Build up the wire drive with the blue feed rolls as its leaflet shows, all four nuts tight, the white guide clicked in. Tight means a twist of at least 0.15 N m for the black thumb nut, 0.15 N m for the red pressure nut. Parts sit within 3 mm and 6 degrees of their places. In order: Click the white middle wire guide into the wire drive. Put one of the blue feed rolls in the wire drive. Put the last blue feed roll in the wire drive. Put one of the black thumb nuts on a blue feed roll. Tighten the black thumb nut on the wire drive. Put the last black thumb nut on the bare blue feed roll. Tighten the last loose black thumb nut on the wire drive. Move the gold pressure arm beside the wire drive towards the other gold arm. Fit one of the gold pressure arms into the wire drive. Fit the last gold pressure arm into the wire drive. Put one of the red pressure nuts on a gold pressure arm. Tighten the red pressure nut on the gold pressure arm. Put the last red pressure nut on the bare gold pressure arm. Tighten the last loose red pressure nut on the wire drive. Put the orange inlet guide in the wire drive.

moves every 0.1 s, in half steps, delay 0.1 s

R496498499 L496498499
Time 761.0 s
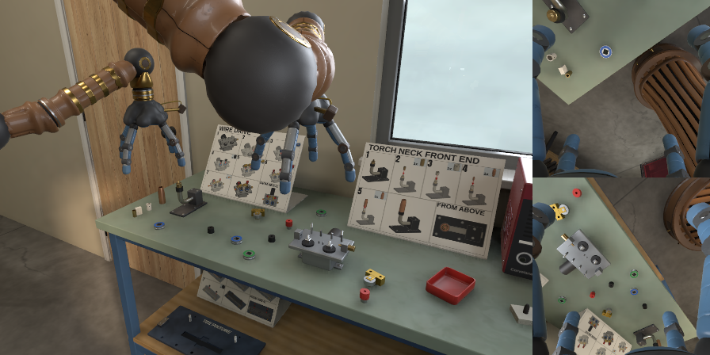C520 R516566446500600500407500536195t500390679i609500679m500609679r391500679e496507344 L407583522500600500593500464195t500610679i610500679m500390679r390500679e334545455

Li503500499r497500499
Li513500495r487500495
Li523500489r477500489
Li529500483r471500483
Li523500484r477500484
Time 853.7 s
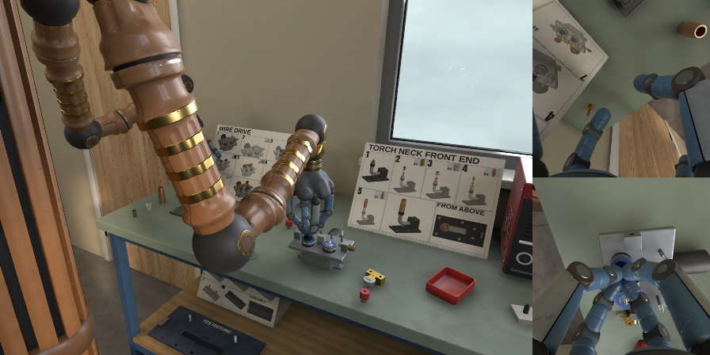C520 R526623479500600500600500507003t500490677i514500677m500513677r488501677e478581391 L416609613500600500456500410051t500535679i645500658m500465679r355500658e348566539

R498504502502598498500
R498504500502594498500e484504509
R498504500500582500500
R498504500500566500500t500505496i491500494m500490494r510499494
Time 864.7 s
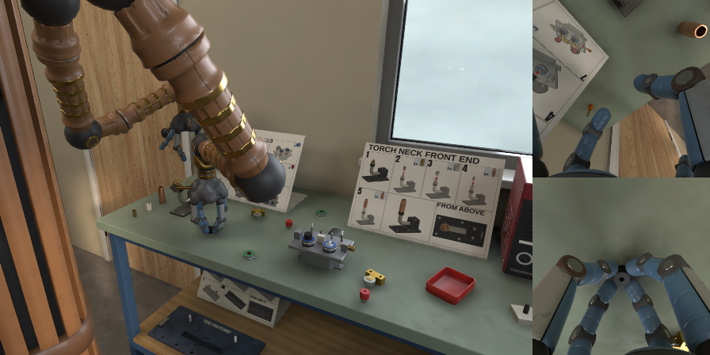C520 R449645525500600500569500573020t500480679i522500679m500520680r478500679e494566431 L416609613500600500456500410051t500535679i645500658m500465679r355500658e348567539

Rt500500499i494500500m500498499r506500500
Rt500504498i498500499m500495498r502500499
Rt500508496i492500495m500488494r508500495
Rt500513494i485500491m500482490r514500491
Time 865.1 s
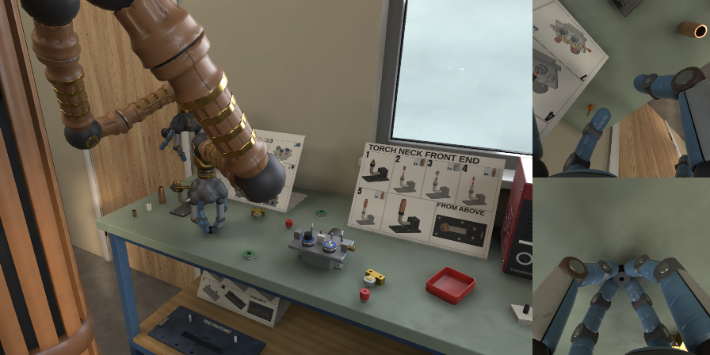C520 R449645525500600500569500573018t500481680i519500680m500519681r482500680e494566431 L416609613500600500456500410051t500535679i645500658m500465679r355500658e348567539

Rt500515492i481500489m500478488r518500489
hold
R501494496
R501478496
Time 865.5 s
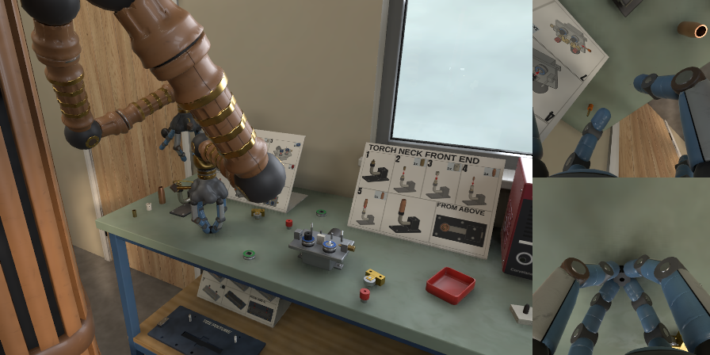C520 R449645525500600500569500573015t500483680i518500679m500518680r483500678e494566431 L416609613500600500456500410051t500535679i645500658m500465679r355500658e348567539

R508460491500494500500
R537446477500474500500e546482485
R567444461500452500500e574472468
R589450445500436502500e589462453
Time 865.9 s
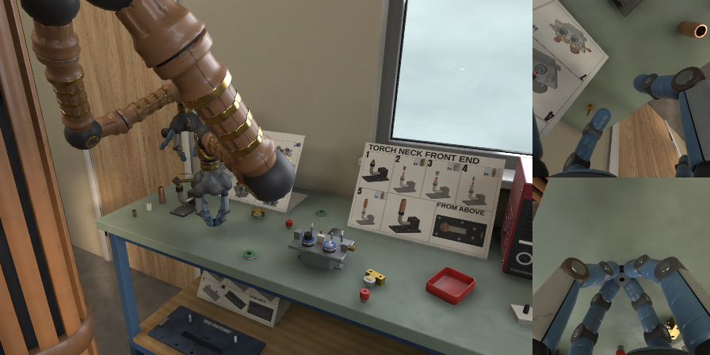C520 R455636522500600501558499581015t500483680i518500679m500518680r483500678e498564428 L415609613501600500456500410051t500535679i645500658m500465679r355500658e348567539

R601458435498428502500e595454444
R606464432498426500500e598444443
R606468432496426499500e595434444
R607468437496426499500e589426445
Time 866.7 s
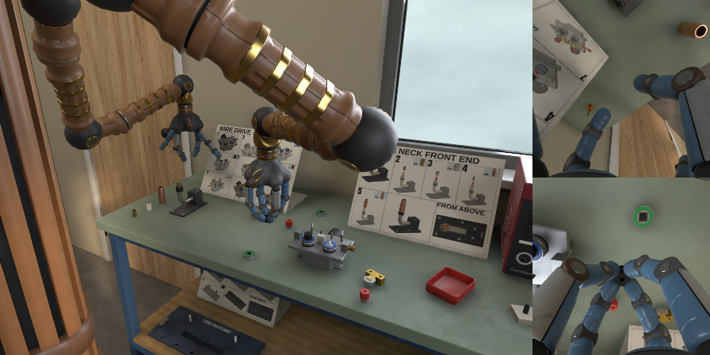C520 R500620496500600501453499588015t500483679i518500679m500518680r483500678e538538401 L416609613500600500456500410051t500535679i645500658m500465679r355500658e348567539

R605470436498426500500i482501490m499479488r516499491
R605480436498428502500
R603490438498430502500
R596504440500434500500e522438452
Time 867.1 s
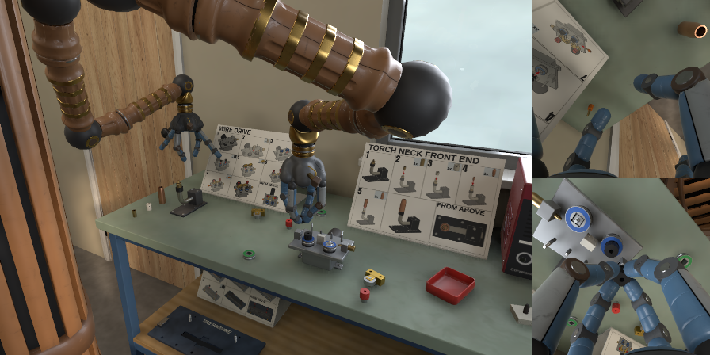C520 R524614482500600500413500549015t500483679i518500679m500518680r483500678e550519386 L416609613500600500456500410051t500535679i645500658m500465679r355500658e348567539

R585516444500442500500e514452460
R555528460498462500500e504480478
R524532481500482500500e499504496
R506522493500494498500
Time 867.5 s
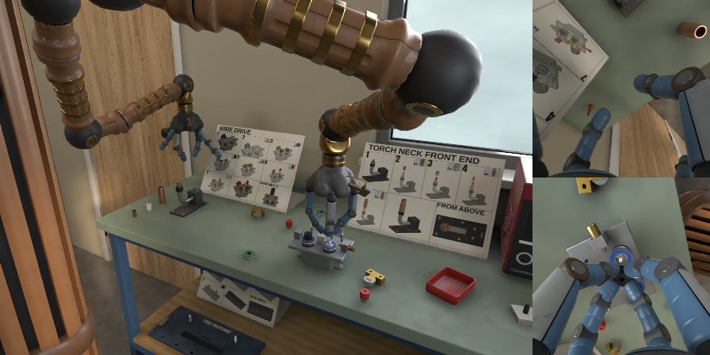C520 R539619472499600500401499515015t500483679i518500679m500518680r483500678e553509376 L416609613500600500456500410051t500535679i645500658m500465679r355500658e348566539

hold
hold
hold
R498500498
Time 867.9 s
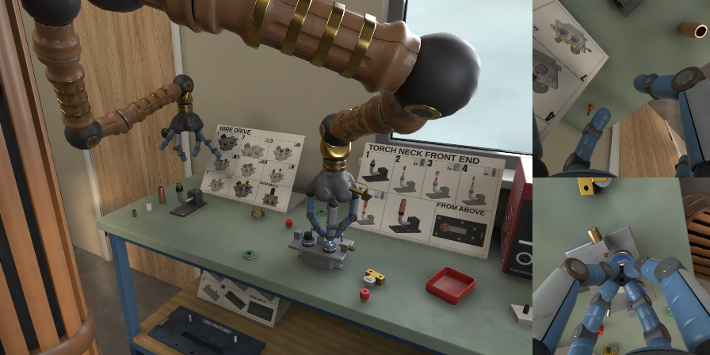C520 R540621472500600500401500513015t500483679i518500679m500518680r483500678e553510376 L416609613500600500456500410051t500535679i645500658m500465679r355500658e348567539

R499504496
R499508496
R499510496
R499510496
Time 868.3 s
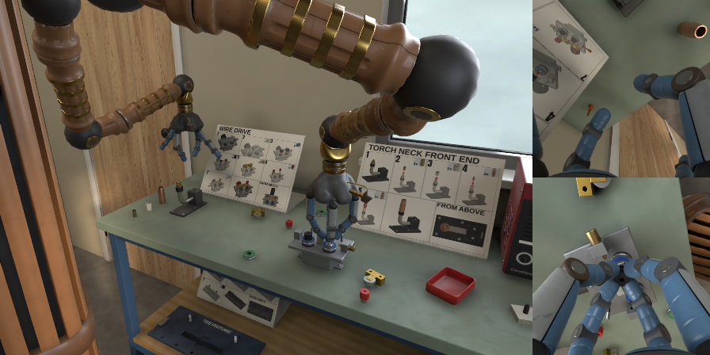C520 R539622472500600500401500514015t500483679i518500679m500518680r483500678e552511376 L416609613500600500456500410051t500535679i645500658m500465679r355500658e348567539

R499510496
R498510498
R498510498
R498508498
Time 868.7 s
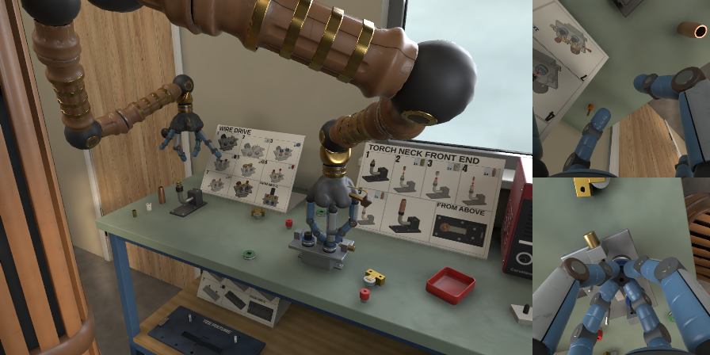C520 R540625471500600500401500514015t500483679i518500679m500518680r483499678e552513376 L416609613500600500456500410051t500535679i645500658m500465679r355500658e348567539

R498498498
R498498498
hold
hold
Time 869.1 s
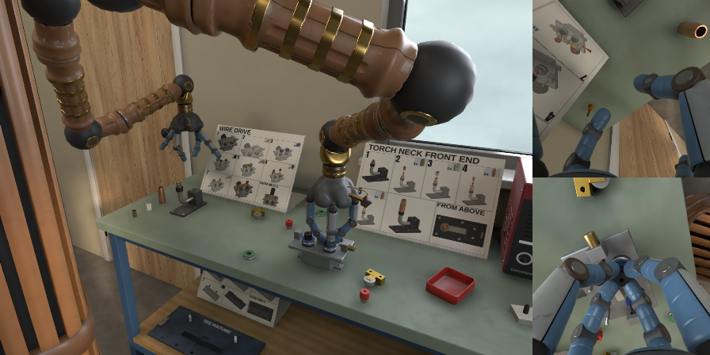C520 R540625471500600500401500514015t500483679i518500679m500518680r483499679e552513376 L416609613500600500456500410051t500535679i645500658m500465679r355500658e348567539

hold
Rm501479488r516500491
R498500498500516500500
R498500498500556500500t500513493i484501491m501480489r515500492
R498498498500588500500t500512493m500481489r514500492
R498498498500600500500
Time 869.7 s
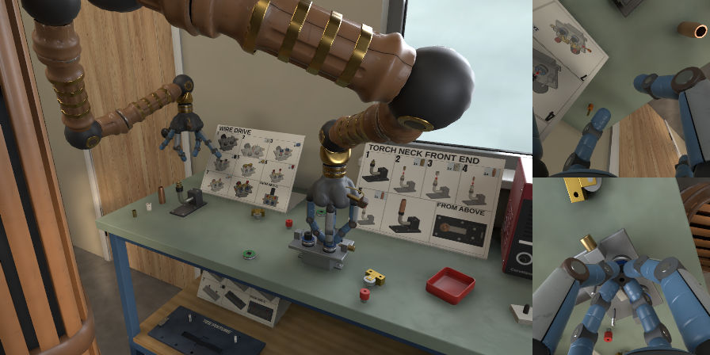C520 R540625472500600500405500532015t500483679i518500679m500518680r483500679e550516375 L416609613500600500456500410051t500535679i645500658m500465679r355500658e348567539

R498500498500604500500i485502491e471554484
R498498498500604498500t500512494r513500493e468554487
R498498498500604498500e464558488
R498498498500606500500e461560490
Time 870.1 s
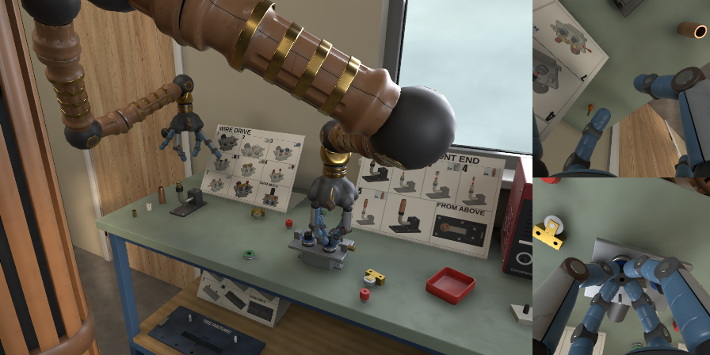C520 R540625472499600500447500585015t500483679i518500679m500518680r483500679e544528370 L416609613500600500456500410051t500535679i645500658m500465679r355500658e348567539

R498498498500606500500e458560493
R498498498500604500500e455562499
R500498498500604498500e451562502
R500498498500604498500e448562505
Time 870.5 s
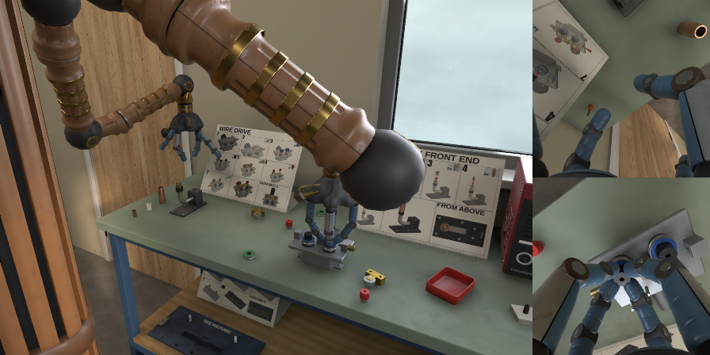C520 R540625472499600500535500594015t500483680i518500679m501518680r483500679e534542367 L416609613500600500456500410051t500535679i645500658m500465679r355500658e348567539

R500498498500604500500e445560509
R500498498500604500500m498482490r513499493e444558515
R500498500498604498500e441556518
R500498498498604498500e438556524
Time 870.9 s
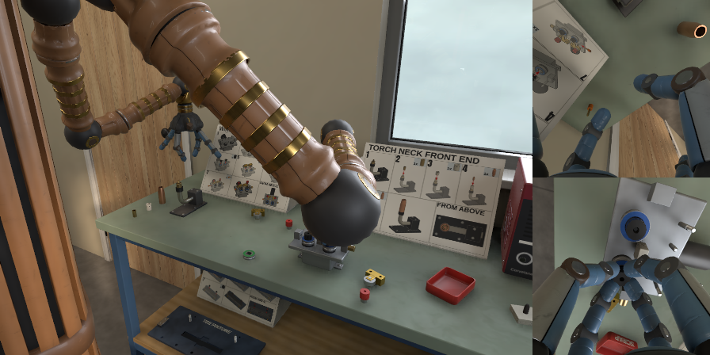C520 R540625471499600500592501540015t500483680i518500679m500518680r483500679e521555368 L416609613500600500456500410051t500535679i645500658m500465679r355500658e348567539

R500498498500604498500e435554525
R500500498500604498500e435550529
R500500498500600498500e438542532
R501500496498588498500e446534532
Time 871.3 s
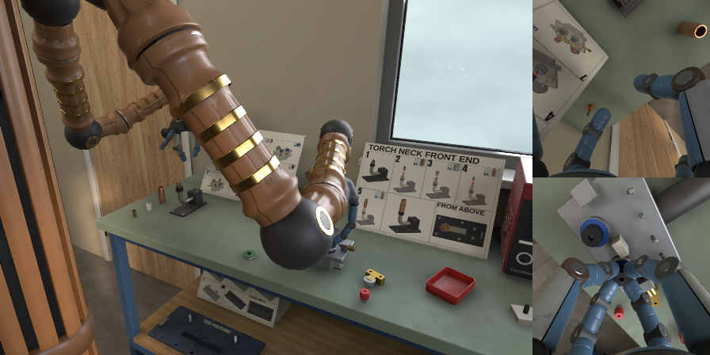C520 R540625471499600500592501461015t500483680i518500678m499518680r482499679e506568373 L416609613500600500456500410051t500535679i645500658m500465679r355500658e348567539

R501500496498572498500t500508496i491501496m500488494r509500496e459526528
R501500496500552498500t500502499i498500499m500497499r502500499e473516521
R501498496500532498500t500499500i501500500m500501500r499500500
R500494498t500499500i501500500m500501500r499500500
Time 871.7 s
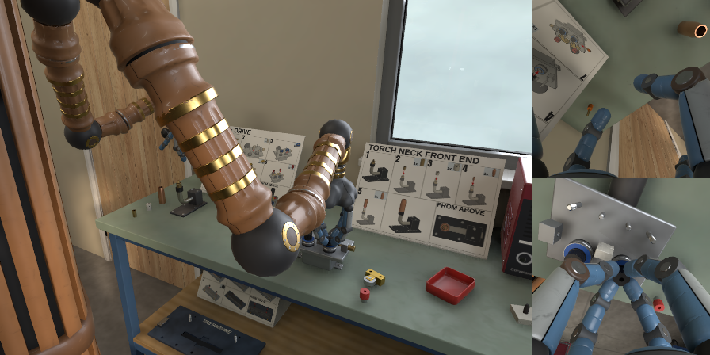C520 R540625471500600500557500418016t500482680i519499679m500518680r482499679e496574378 L416609613500600500456500410051t500535679i645500658m500465679r355500658e348567539

R500492498500488500500t500498499i501501499m499502499r498500499
R500492498500448500500t500498499i502501499m500502499r498500499
R498494498500412500500t500494499i506500500m500506499r494500499e561464472
R498496498500398500500t500494499r495501500e574454466
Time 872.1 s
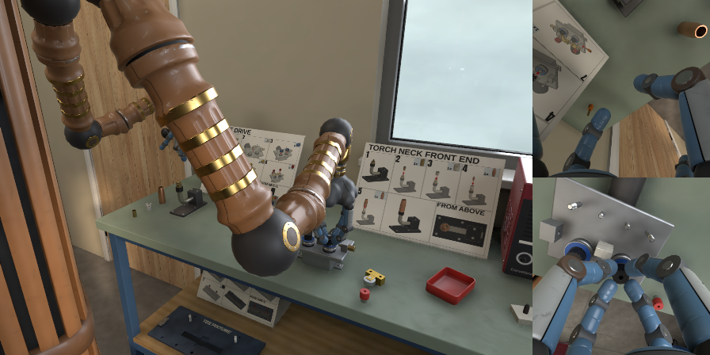C520 R540624471500600500566500425021t500479680i520500678m499520679r480499679e498573378 L416609613500600500456500410051t500535679i645500658m500465679r355500658e348567539

R501496496500398500500t500497500i503500501m500503500r497501501e574450470
R499496496502398502500i500501500e570448476
R498498498502398502500t500501500i499500500e568446479
R498498500500398502500i499500500e566444485
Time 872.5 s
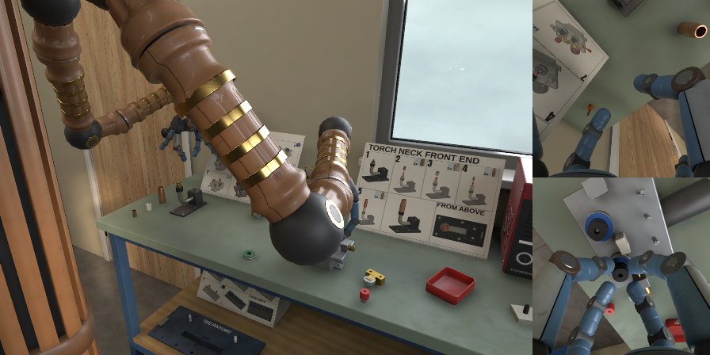C520 R540623471501600500600499493030t500475679i525500679m500525679r475500679e514562371 L416609613500600500456500410051t500535679i645500658m500465679r355500658e348567539

R496498499500398502500e563442491
R498498498502398502500t500501500e558440494
R498498498502398502500e556438497
R499498496500400502500e554438503
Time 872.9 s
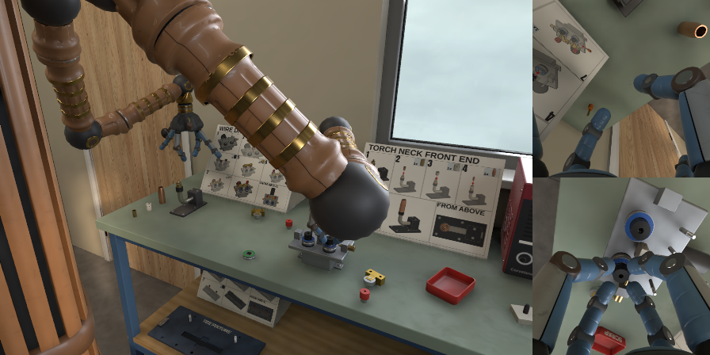C520 R540623472501600500575499566029t500475679i524500679m500524679r475500679e527550368 L416609613500600500456500410051t500535679i645500658m500465679r355500658e348567539

R501498496500400502500e550440506
R500498498500398502500e547440510
R498500498502398502500e545440511
R498500498502400502500
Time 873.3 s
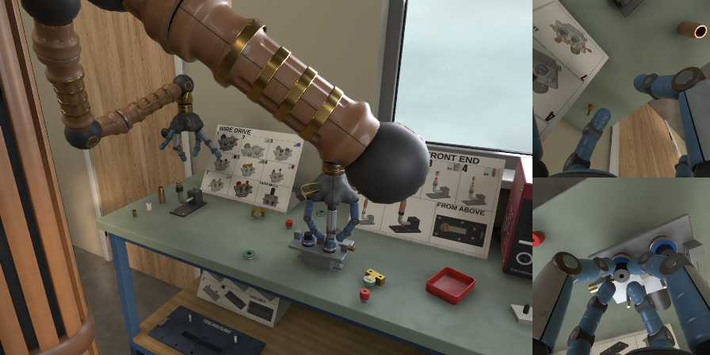C520 R540623472500600499506501600029t500476679i524500679m500524679r475500679e538536368 L416609613500600500456500410051t500535679i645500658m500465679r355500658e348567539

R500498498500400500500
R500498498500398500500
R498498500500398502500e532442523
R498498498500400500500e530442525
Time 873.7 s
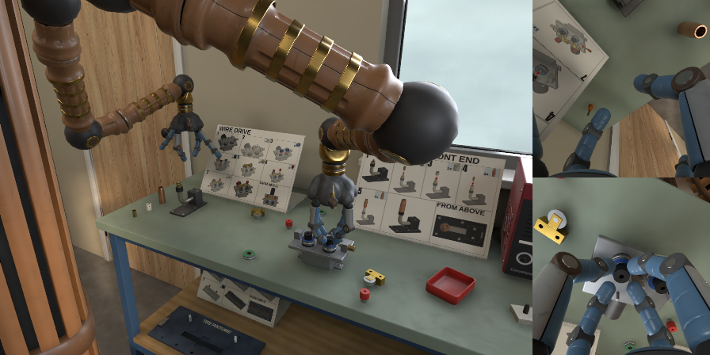C520 R540623472500600500434501575029t500476679i524500679m500524679r475500679e547523371 L416609613500600500456500410051t500535679i645500658m500465679r355500658e348567539

R498496498502400500500e526446524
R496496497500398502500e523450525
R498498498500398500500e521452529
R500498498500400500500e517452528
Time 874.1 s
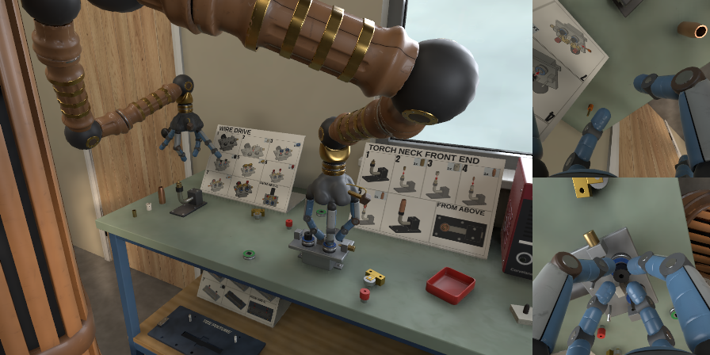C520 R539623472500600500401500517029t500476679i524500679m500524679r475500679e553511377 L416609613500600500456500410051t500535679i645500658m500465679r355500658e348567539

R498498498500400502500e515454528
R498500498500402502500e514458530
R500502498500410500500t500504500i497500500m500496500r504500500e511466527
R500502498502434500500t500505500i495500500m500494500r506500500e506476520
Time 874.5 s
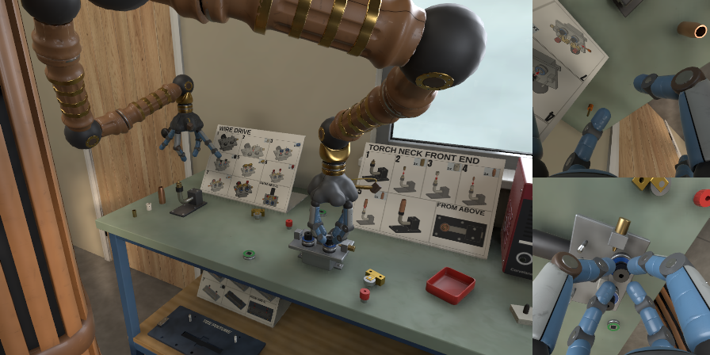C520 R539623471500600499424500435029t500476679i524500679m500524679r475500679e556500383 L416609613500600500456500410051t500535679i645500658m500465679r355500658e348567539

R498502498502462500500t500506500i495500500
R499500496500484500500t500506500i495500500m500494500r506500500
R498498498500496500500t500503500i495500500m500499500r506500500
Rt500502499i498500499m501497499r503500499
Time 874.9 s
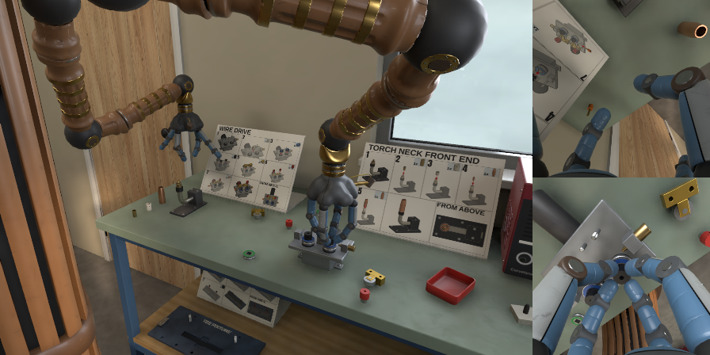C520 R539624471500600500451500413019t500481680i520500679m499520680r481500680e557496385 L416609613500600500456500410051t500535679i645500658m500465679r355500658e348566539

Rt500506496i493500496m501491495r508500495
R499500496500510500500t500510494i487500492m500485492r513500492
R501500496500546500500t500512494i484500491m500483491r516500491
R500498498500582500500m500484491r515500491
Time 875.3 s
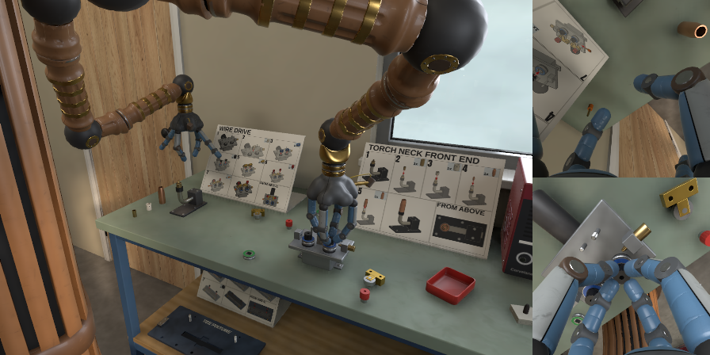C520 R539624471500600500448500415016t500482679i519500679m500518679r482500679e557497385 L416609613500600500456500410051t500535679i645500658m500465679r355500658e348566539

R501498496500598500500t500511494
R498500498500600500500i486500492e486546479
R498498498500602500500e486544479
R498498498500602500500e482548478
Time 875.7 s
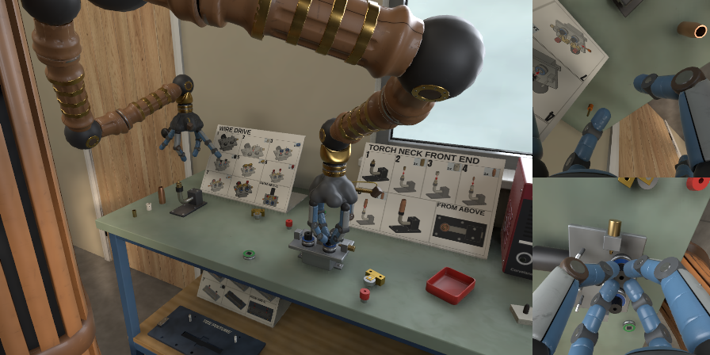C520 R539624471500600500409500459016t500483679i518500679m500518679r483500679e554506379 L416609613500600500456500410051t500535679i645500658m500465679r355500658e348567539

R498498498500602498500e478552479
R498498498500602498500e475552481
R499500496500602500500e473554482
R499500496500602500500e473556484
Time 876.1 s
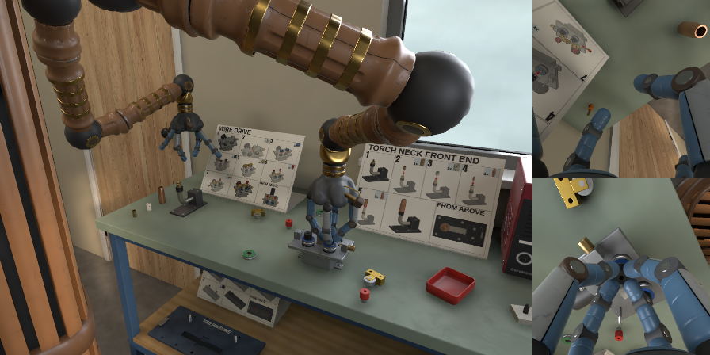C520 R540624472500600500410500545016t500483679i518500679m500518679r483500679e550517373 L416609613500600500456500410051t500535679i645500658m500465679r355500658e348567539

R498498498500602500500e470558488
R498498498500602500500e466558489
R498500498500602500500e463558492
R498498498500602500500
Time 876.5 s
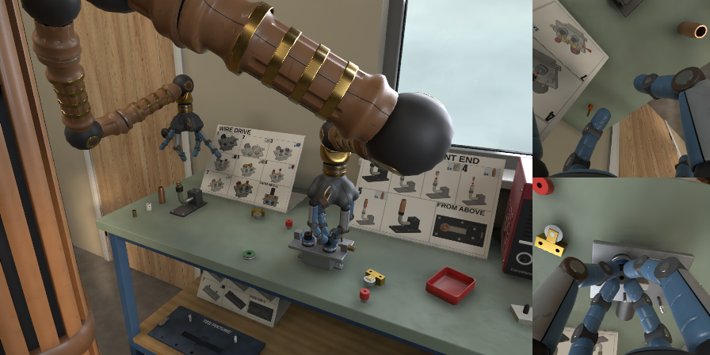C520 R540624472500600500459500591016t500483679i518500678m500518679r483501679e543530369 L416609613500600500456500410051t500535679i645500658m500465679r355500658e348567539

R498498498500602500500i486501492m499484491r514498492
R498500498498602498500
R498498498498602498500e454558507
R498498500500602500500e451554508
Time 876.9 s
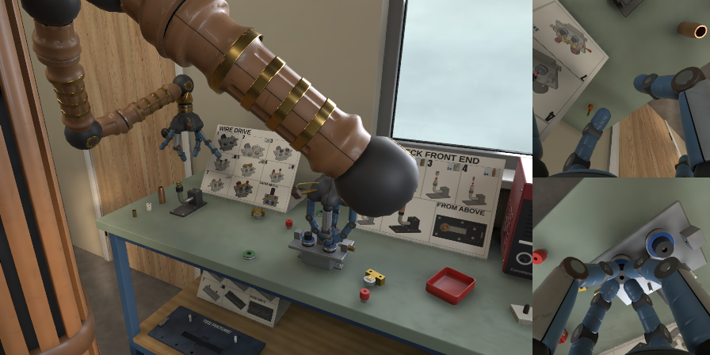C520 R540624472499600500536500593016t500483679i518500678m500518679r483500679e532544367 L416609613500600500456500410051t500535679i645500658m500465679r355500658e348567539

R498500500500602500500e447556511
R500498498500602498500e444558515
R500498500500602498500e441556520
R500500500500602498500e438554524
